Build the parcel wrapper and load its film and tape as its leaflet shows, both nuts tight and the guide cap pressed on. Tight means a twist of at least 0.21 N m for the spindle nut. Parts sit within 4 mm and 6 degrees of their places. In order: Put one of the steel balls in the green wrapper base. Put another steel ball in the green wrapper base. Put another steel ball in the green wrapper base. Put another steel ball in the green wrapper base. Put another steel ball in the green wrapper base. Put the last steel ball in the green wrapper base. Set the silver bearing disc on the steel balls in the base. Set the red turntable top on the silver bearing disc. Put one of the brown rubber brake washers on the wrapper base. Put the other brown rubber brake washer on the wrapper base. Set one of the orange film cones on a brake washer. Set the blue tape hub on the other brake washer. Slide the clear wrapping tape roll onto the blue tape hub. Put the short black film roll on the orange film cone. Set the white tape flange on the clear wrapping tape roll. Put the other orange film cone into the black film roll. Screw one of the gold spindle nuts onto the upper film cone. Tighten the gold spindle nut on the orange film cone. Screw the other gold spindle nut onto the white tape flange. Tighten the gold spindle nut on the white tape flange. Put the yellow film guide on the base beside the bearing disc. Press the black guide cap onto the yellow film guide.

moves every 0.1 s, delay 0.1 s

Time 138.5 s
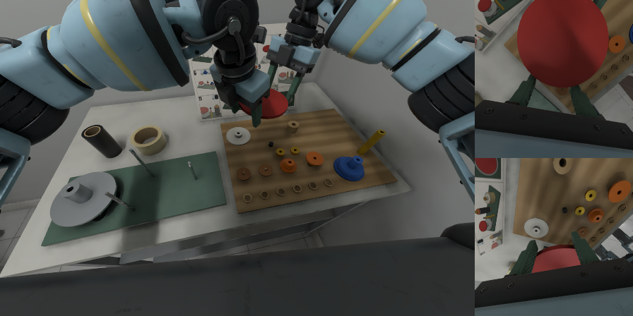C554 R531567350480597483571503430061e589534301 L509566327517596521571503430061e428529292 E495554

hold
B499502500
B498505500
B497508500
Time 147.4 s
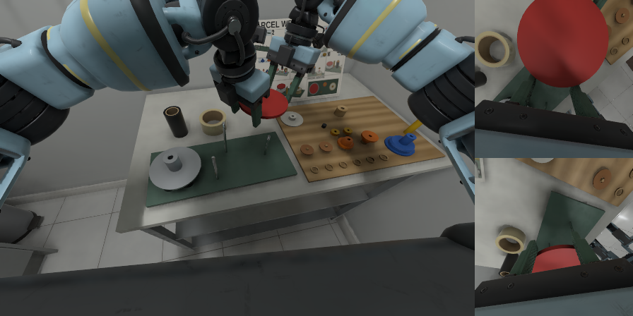C555 R531567350480597483571502430061e589534301 L509566327517596521571503430061e428529292 E495554

B499503500
hold
hold
B499502500
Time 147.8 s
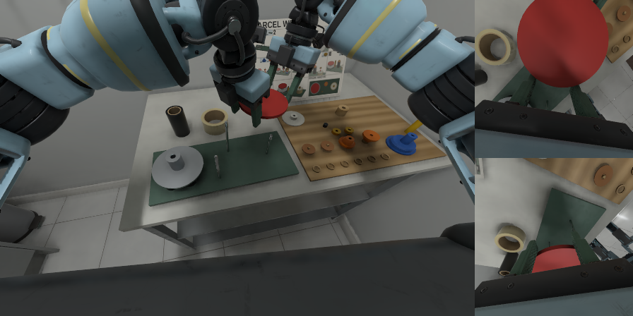C554 R531567350480597483571502430061e589534301 L509566327517596521571503430061e429529292 E495554

B498503500
B498505500
B498506500
B498507500
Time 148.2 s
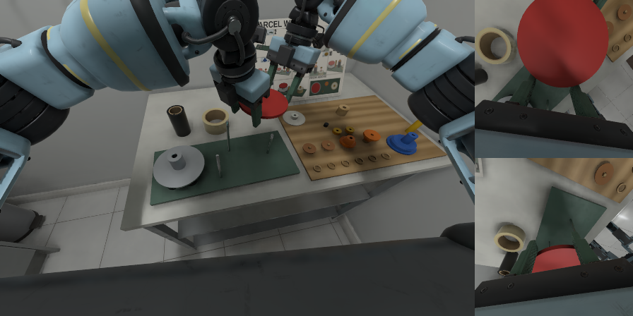C554 R531567350480597483571503430061e588534301 L509566327517596521571503430061e428529292 E495554

B497508500
B497509500
B497510500
B497510500
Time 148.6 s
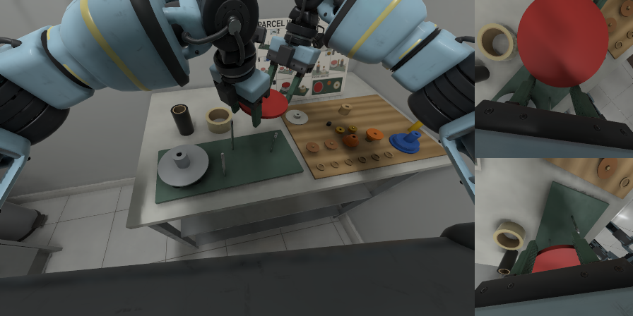C554 R531567350480597483571503430061e588534301 L509566327517596521571503430061e428529292 E495554

B497509500
B497509500
B497509500
B497508500
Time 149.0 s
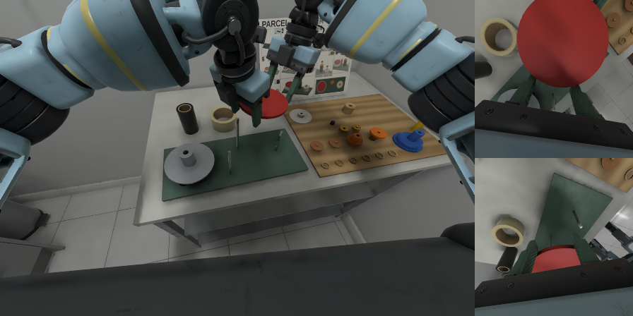C554 R531567350480597483571503430061e588534301 L509566327517596521571503430061e428529292 E495554

B497507500
B498506500
B498504500
B499503500
